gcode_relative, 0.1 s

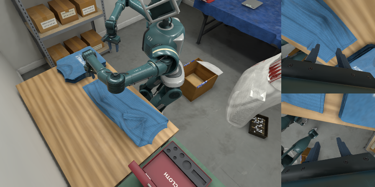R 385 -144 976, 1 0 -100, 89 -45 1, 51. L 471 160 974, -5 -6 -100, 93 -37 -2, 50. Base. Camera 181 974 1871, 0 -60 -80, -100 0 0

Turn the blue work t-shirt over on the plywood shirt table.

T1 G91 G1 X3.8 Y16.6 Z0.3 A-0.1 B0.0 C-2.8 S50.5
T2 G91 G1 X13.8 Y-5.3 Z0.7 A-0.5 B0.3 C-3.5 S49.6
